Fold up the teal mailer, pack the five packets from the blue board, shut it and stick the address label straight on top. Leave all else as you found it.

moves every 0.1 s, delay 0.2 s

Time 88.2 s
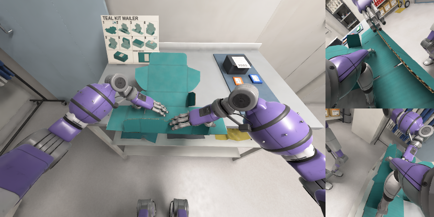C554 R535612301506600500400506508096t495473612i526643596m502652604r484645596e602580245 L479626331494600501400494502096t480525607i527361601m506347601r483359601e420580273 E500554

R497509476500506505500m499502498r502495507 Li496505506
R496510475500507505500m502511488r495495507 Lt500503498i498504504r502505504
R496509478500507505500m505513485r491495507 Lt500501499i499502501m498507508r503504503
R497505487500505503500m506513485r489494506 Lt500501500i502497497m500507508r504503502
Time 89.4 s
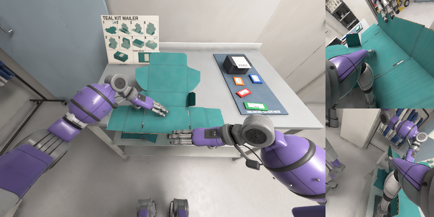C554 R533616287493600502403493522096t495473612i526643596m505655600r481644599e607578229 L478626331493600501400493502096t479522608i527356596m506341594r484357600e419580272 E500554

R502494509m499501498r498505493 Li500506508m500506508r495513511
R502491507m499503495r498502497 Lt502502500i501505506m501507509r496514511
R504487505m498504494r499500500 Lt502502500m502507509r497512511
R504485503m498502497 Lt500502499i502501501m503509510r499511510
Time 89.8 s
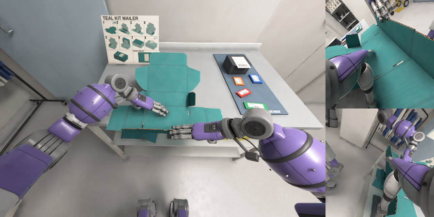C554 R533614291493600501403493521096t495473612i526643596m505654601r482648594e607578232 L479626331493600502400493503096t481523609i525358599m503344599r482359601e419580272 E500554

R504483503m498498502e503496503 Lt499502498i502503503m503510511r500509508
R504485502m501497504r501500500 Li500502503m504510511r500508507
R503491501m501497504r500499501 Lt498502498m503509509r500506505
Lt499500499i498501501m503503503r500505504
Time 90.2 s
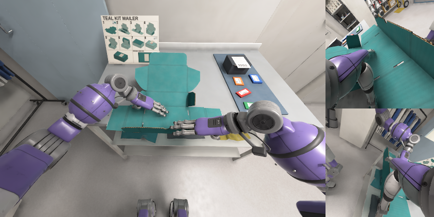C554 R535607292493600502403493522096t495473612i526643596m503655599r482647595e608576234 L479626331494600502400494503096t481524609i527360601m505346602r483361604e419580272 E500554

R500500501r500501499 Lt499500500i498501500m502498497r499503502
Rr500503496 Li498499498m501498497r499502501
Rt518496501m501500500r500503497 Li497501500m500499498
Rt519496501 Lt500503498i498504503m499502501r498504504
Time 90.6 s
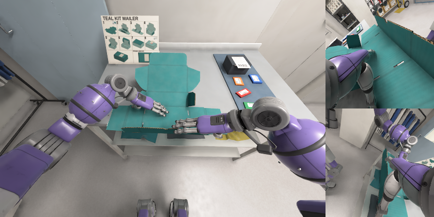C554 R536606292493600502403493522096t495473612i526643596m504653602r482645597e609576234 L479626331494600501400494503096t480523609i526359600m505344599r483359601e419580272 E500554

Rt518497501 Lt502504498i499507507m499506506r498506506
Rt509499500r500498502 Lt503504498i500505506m499509510r498507508
Lt501501499i501505506m499507509r498506507
Lt499499500i502505506m499505507r499506507
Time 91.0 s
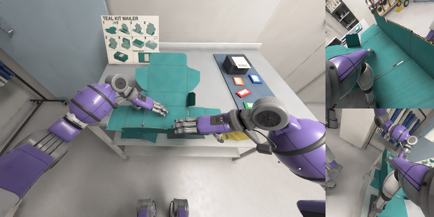C554 R536606292493600502403493522096t516469614i526643596m505653602r482647596e609576234 L479626331493600501400493503096t481525607i525359600m504345599r483359601e419580273 E500554

Li503506506m500505507r499507506
Li503506506r499504503
Li503506506m500507508r498497496
Lt499499501m500507508
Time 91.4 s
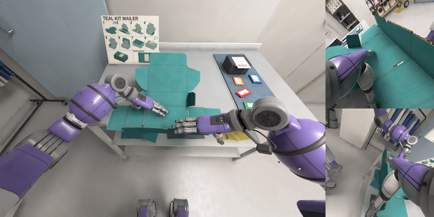C554 R536606292493600502403493522096t517469613i526643596m505653602r482645597e609576234 L479626331494600502400494503096t480524607i526361602m504346601r483360603e419580272 E500554

Li502503503m500505505r499498496
Li502498497m499501501r501501500
Lt500502499i501495494m498498496r501502502
R503500498 Lt501503499i500495494m497499498
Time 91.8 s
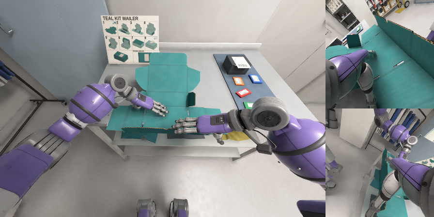C554 R536606292493600501403493522096t517469613i526643596m505653602r482645597e609576234 L479626331494600501400494502096t479521609i527360601m505345600r482358599e419580273 E500554

R519500488499504497500 Li499495494m497502501r502503505
R536500476498507494500 Lt503504499i499495494m497507508r503505507
R544499469498508493500e523463453 Li498497496m497511513r503508509
R544502470498508493500e509476449 Lt502504498i500503503m498508510r503508508
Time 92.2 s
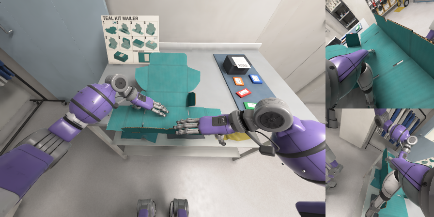C554 R541605289496600501403496525096t517469613i526643596m505653602r482645597e614569226 L479626331492600501400492503096t479521609i527355595m504343596r482356599e420580272 E500554

R538517479497509493500e497492456 Lt500501499i500505506m499508509r503502502
R532531490497509493500 Lt498500499i500507508m500509510r503497496
R525534500497508494500 Lt498499500i500504505m501509510r503495493
R519529507498507495500 Lt499499500i500503504m501509510r502495493
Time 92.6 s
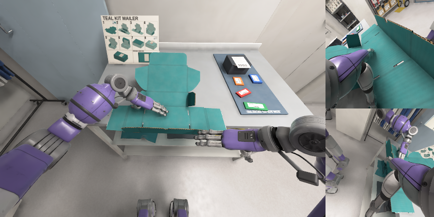C554 R559610278506600498407506537096t517469613i526643596m505653602r482645597e615563208 L479626331494600502400494502096t481525607i526357598m503345600r483358601e419580273 E500554

R511516516 Li500506506m502510511r499501500
R505504523 Li501506506m502511512r498505505
R502498526500499499500 Li501504504m503513513r498506507
R500497526 Li501505504m503514513
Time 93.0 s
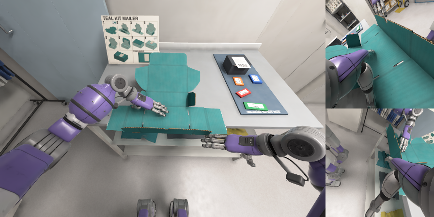C554 R566619283511599495411512544096t517469613i526643596m505653602r483645597e615565212 L479626331494600501400494502096t480524607i526359601m504345600r484356597e419580273 E500554

R498496526500499500500r498500500 Li501504504m503513513
R497497526500498500500r496501499 Li500504504m502514513r499502502
R494498525500498500500r495502498 Li499504504m502513513r499502503
R491498524500498501500r495502497 Lr498503504
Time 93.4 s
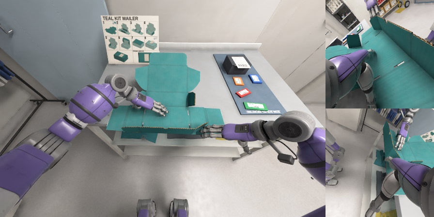C554 R565618293512599494410513542096t517469613i526643596m505653602r483644598e615567224 L479626331494600501400494502096t480524607i527360601m505346602r484359601e419580273 E500554

R488498523501498501500m499501499r499501499 Li498504503m501513512
R486499523501498500500m497502499r502501499 Li498504503m501512511r499503503
R484500520500497500500m496501499r503503497 Lm501511510r499500499
R482501517500496500500m497502498r503501499 Li499502502m501510510r499496494
